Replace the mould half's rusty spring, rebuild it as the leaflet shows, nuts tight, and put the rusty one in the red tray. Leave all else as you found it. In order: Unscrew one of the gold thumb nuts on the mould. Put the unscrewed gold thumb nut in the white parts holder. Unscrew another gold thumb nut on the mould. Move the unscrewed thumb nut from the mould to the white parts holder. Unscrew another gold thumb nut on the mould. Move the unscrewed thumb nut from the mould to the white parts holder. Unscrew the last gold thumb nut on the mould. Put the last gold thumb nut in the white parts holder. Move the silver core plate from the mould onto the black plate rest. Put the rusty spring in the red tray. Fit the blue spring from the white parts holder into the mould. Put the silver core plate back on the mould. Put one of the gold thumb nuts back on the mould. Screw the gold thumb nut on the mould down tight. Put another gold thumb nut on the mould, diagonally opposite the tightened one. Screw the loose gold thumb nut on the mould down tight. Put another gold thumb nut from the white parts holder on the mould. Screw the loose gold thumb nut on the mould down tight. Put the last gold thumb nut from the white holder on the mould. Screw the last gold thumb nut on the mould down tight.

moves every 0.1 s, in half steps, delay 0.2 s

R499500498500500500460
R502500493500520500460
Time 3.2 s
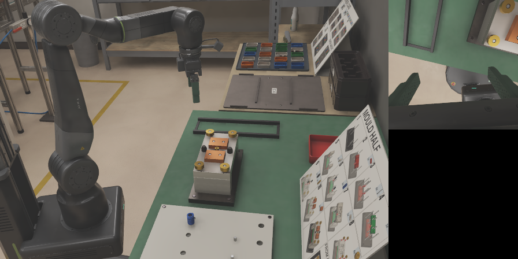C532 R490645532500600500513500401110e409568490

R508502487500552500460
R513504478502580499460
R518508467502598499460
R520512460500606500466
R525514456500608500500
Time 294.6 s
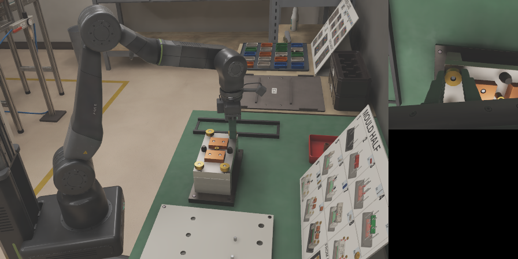C532 R518669505500600500487500401025e434574493

R499498498502618499500
R499498498502618499500
R499498498502618499500
R499498498502618499500
R499498498502618499500
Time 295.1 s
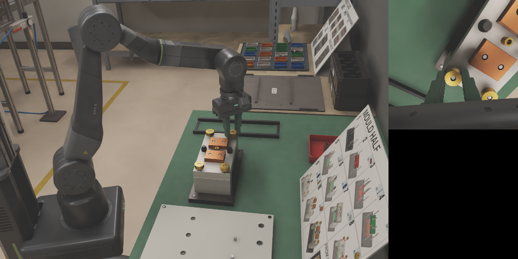C532 R518669505500600500402500479025e434574493

R499498498500618500500
R499498498500616500500
R499498498500608500510
R499498498500568500509
R499498498500524500500
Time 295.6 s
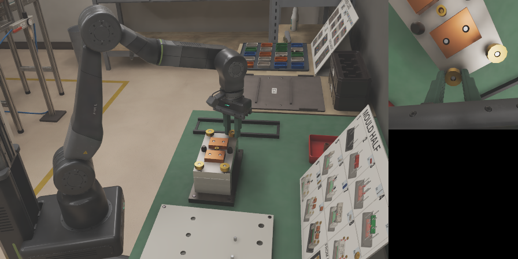C532 R519670505500600500436500576025e434574493

R499498498500504500500
hold
R497500500
hold
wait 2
R497498500500450500500
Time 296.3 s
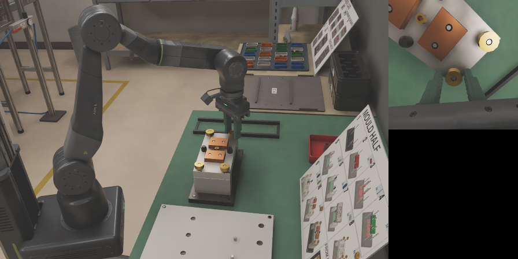C532 R519670505500600500444500583034e434575493

R497498500500402500500
R497498500500384500500
R499498498500382500500
R499498498500382500500
R498500501500382500500
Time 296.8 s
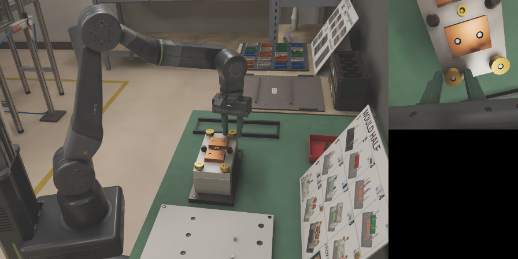C532 R518669505500600500404500528034e434574493

R498500501500382500500
R499498498500382500500
R499498498500384500500
R497498500500384500500
R497500500500382500500
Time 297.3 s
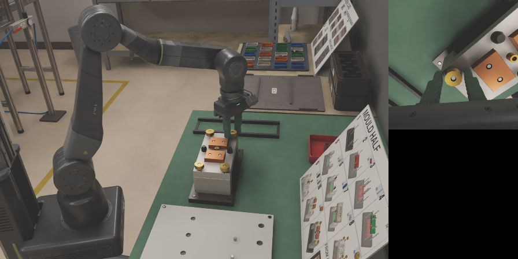C532 R519669505500600500441500419034e434575493

R497498500500382500500
R499498498500382500500
R499498498500382500500
R499500498500382500500
R497500500500382500500
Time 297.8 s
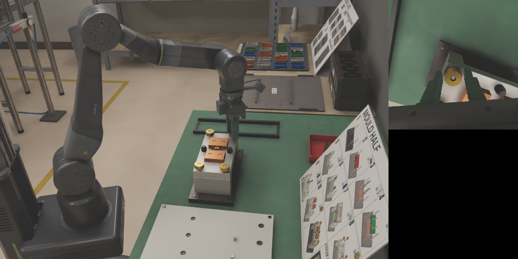C532 R519669505500600500546500411034e434574493

R497498500500382500500
R497498500499382498500
R500498500499382498500
R497498500500382500500
R497500500500382500500
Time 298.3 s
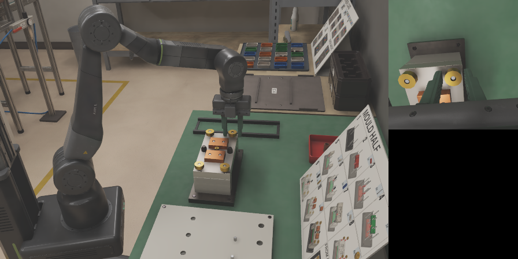C532 R519669505500600500600500502034e434574493

R499498498500384500500
R499498498500384500500
R499500498500390500466
R497500500500430500500
hold
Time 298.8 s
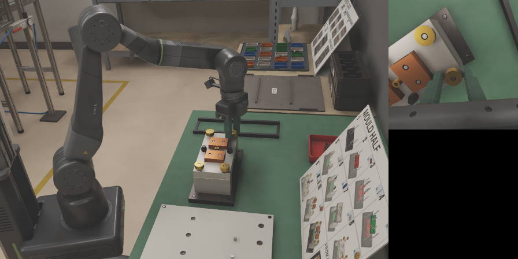C532 R519670505500600500545500590034e434575493

hold
hold
R499498498502500499500
R499498498502508499500
R499498498500550500500
R499498498500594500500
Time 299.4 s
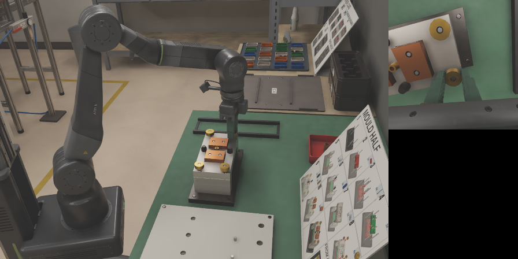C532 R518670505500600500535500594025e434575493

R499498498500614500500
R499498498500616500500
R499498498500618500500
R499498498500618500500
R499498498500618500500
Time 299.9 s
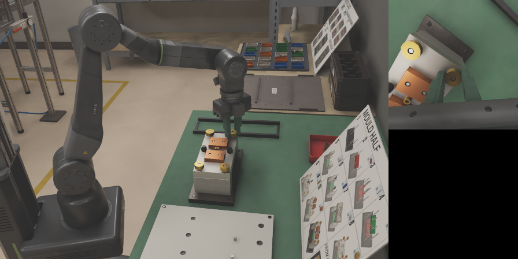C532 R519670505500600500595500530025e434575493

R499498498500618500500
R499498498500618500500
R499498498500618500500
R499498498500618500500
R499498498500618500500
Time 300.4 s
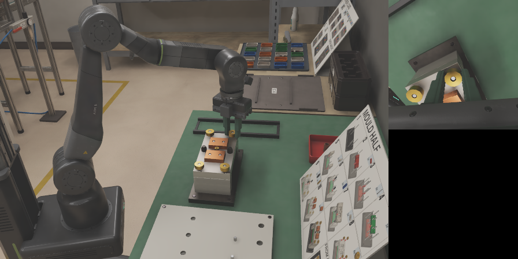C532 R519670505500600500569500427025e434575493

R499498498500618500500
R499498498500618500500
R499498498500618500500
R499498498502618499500
R499498498502618499500
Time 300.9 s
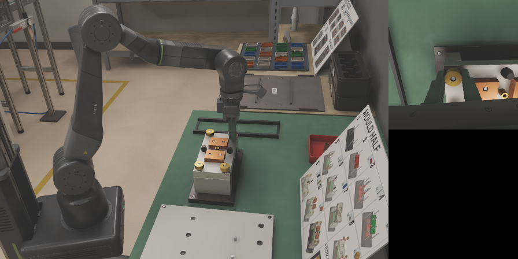C532 R519670505500600500476500403025e434575493

R499498498500618500500
R499498498500618500500
R499498498500618500500
R499498498500616500500
R499498498500616500500
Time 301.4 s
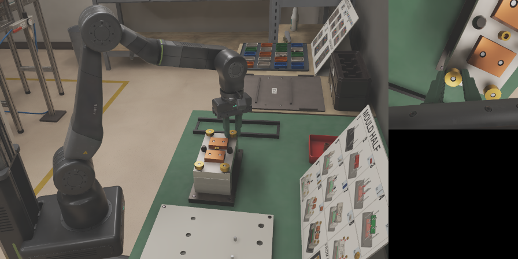C532 R519670505500600500400500490025e434575493

R499498498500618500500
R499498498500610500510
R499498498500568500509
R499498498500524500500
hold
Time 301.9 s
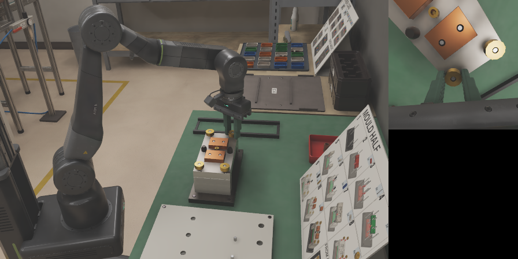C532 R519670505500600500436500577025e434575493

hold
hold
hold
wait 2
R497498500500452500500
R497498500500402500500
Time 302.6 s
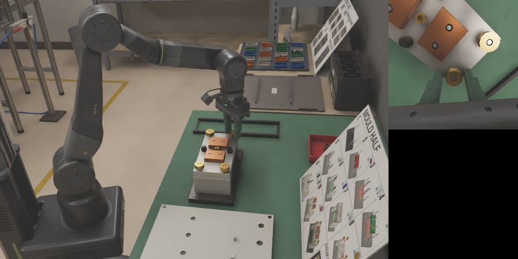C532 R519670505500600500444500583034e434575493

R498498501502384499500
R498500501502382499500
R497500500499382498500
R497498500499382498500
R499498498500382500500
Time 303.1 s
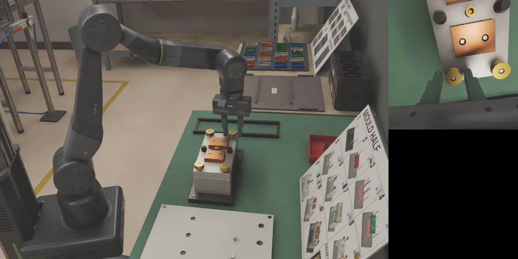C532 R519670505500600500400500506034e434574493

R499498498500382500500
R499498498500382500500
R497498500498382501500
R497500500498384501500
R497500500500384500500
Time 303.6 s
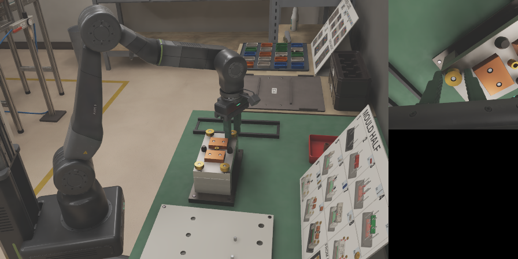C532 R519670505500600500441501419034e434574493

R499498498502382499500
R499498498499382498500
R497498500499382498500
R497498500500382500500
R499498498500382500500
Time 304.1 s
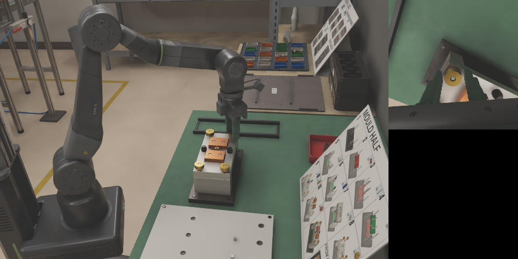C532 R519670505500600500556500417034e434574493

R500500500500382500500
R498500501499382498500
R497498500499382498500
R497498500500382500500
R499498498500390500465
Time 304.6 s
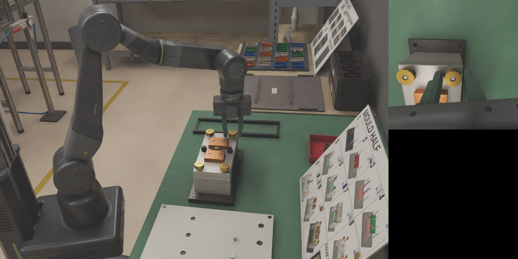C532 R519670505500600500600500502034e434575493

R499500498500432500500
hold
hold
R497498500500508500500
R497498500500548500500
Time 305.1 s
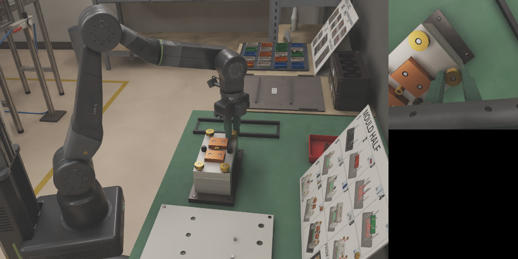C532 R519670505500600500572500570026e434575493

R497498500500594500500
R497498500500614500500
R497498500500618500500
R497498500500618500500
R497498500500618500500
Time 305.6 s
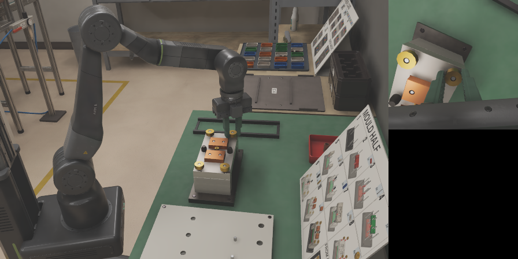C532 R519670505500600500600500508026e434574493

R497498500500618500500
R497498500500618500500
R497498500500618500500
R497498500500618500500
R497498500500618500500
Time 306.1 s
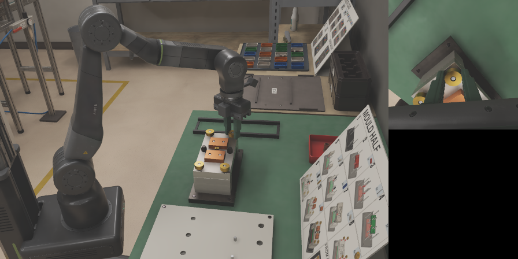C532 R518670505500600500560500420026e434574493

R497498500502618499500
R499498498502618499500
R499498498500618500500
R497498500502618499500
R497498500502618499500
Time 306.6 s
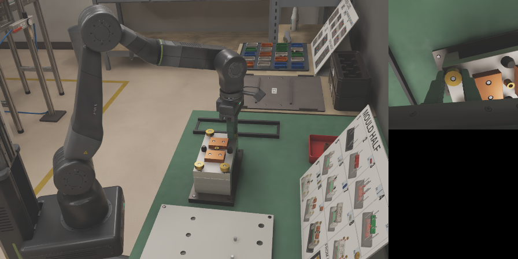C532 R518670505500600500455500411026e434574493

R497498500502616499500
R497498500502618499500
R497498500502620499500
R499498498500620500500
R499498498500618500500
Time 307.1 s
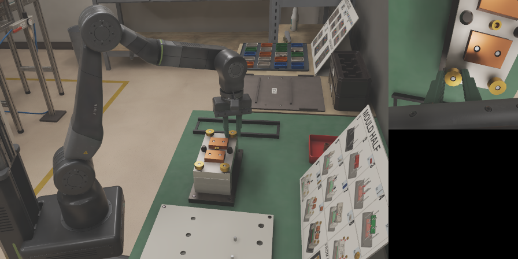C532 R519670505500600500401500512026e434574493

R497498500500612500500
R497498500500572500500
hold
R497500500502508499500
hold
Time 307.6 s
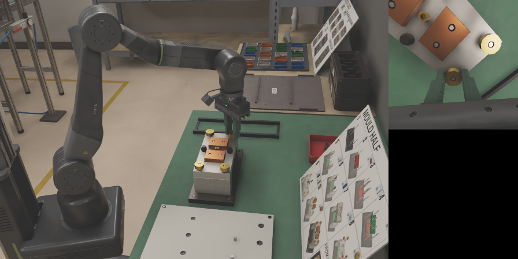C532 R518670505500600500443500582025e434575493

hold
R497500500500502500510
hold
hold
R500498500
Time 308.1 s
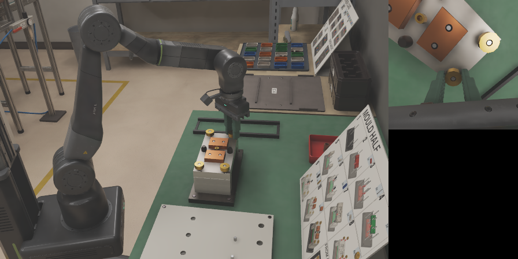C532 R518670505500600500444500583035e434574493

R500494500
R499478498
R497458500500500500540
R497434500500500500540
R497416500500500500523
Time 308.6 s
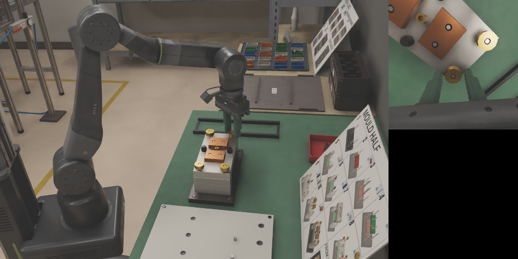C532 R519667505500600500444500583046e433574493

R499408498
R499410498
R497428500
R497448500
R499472498
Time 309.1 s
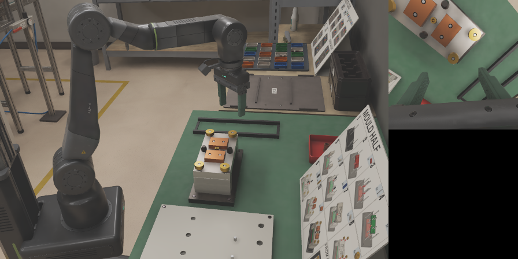C532 R518645505500600500444500583080e428572491

hold
hold
hold
hold
hold
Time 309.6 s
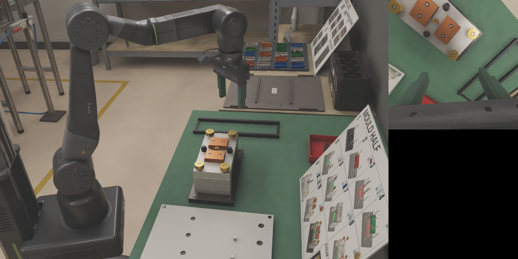C532 R518640505500600500444500583080e427572491

hold
hold
hold
hold
hold
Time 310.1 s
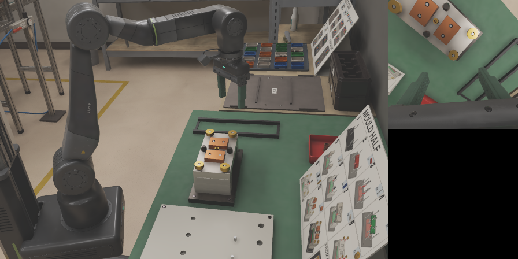C532 R518640505500600500444500583080e427572491

done
